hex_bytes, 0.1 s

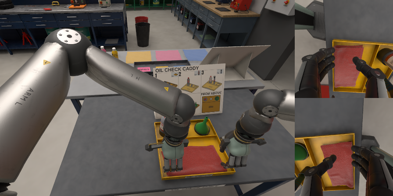R 324 580 263, 0 100 0, 7 0 -100, 38, tips 0 -29 145, 23 27 146, 0 27 146, -23 28 147. L 88 572 249, 1 100 0, -8 0 100, 46, tips 0 32 145, 23 -31 147, 0 -31 147, -23 -31 147. Base. Camera 678, 0 69 73, 100 0 0

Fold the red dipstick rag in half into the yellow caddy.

89B8067348008008009B38008008008008008008008008008008008008F37EB74E8008008009B6800800800800800800800800800800800800800800800
